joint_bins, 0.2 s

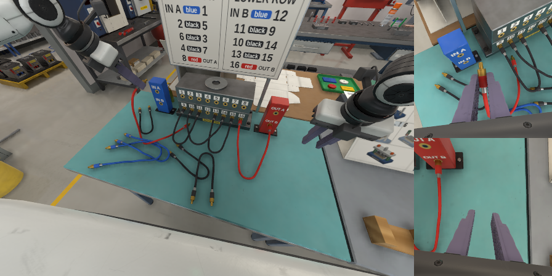R joints 84 60 -78 119 75 -93 73, 464 -276 1008, 27 -8 -96, -28 -96 0, 30. L joints 106 69 -94 98 95 -70 4, 559 337 1092, 45 -22 -87, -43 -90 0, 15. Torso joints 404. Base. Head 10 52. Camera 144 13 1366, 61 11 -79, 17 -98 0

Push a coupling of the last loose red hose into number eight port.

128 128 128 128 128 128 128 60 124 136 130 123 136 128 105 0 128 128 128 128 128 128
